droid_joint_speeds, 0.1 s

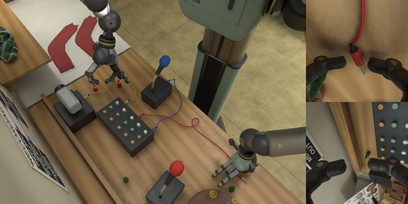R joints 64 74 -83 141 -56 -42 -25, 439 -235 272, 53 15 -83, -83 28 -48, 27, tips 0 -23 129, 23 100 131, 0 21 131, -23 103 129. L joints 57 62 -118 113 -40 -47 96, 305 363 14, 13 20 -97, -83 55 0, 26, tips 0 23 129, 23 -102 129, 0 -21 130, -23 -103 129. Torso joints 885. Base. Camera 737 265 1004, -41 -34 -85, -63 78 -1

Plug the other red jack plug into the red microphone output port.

[0.00, 0.00, 0.00, 0.00, 0.00, 0.00, 0.00, 0.79, 0.000, 0.000, 0.000, 0.000, 0.000, 0.000, 0.000, 0.000, 0.000, 0.000, 0.000, 0.000, -0.08, -0.09, 0.00, -0.12, 0.10, 0.01, -0.05, 0.79, 0.000, 0.000, 0.000, 0.000, 0.000, 0.000, 0.000, 0.000, 0.000, 0.000, 0.000, 0.000, 0.000, 0.000, 0.000, 0.00]
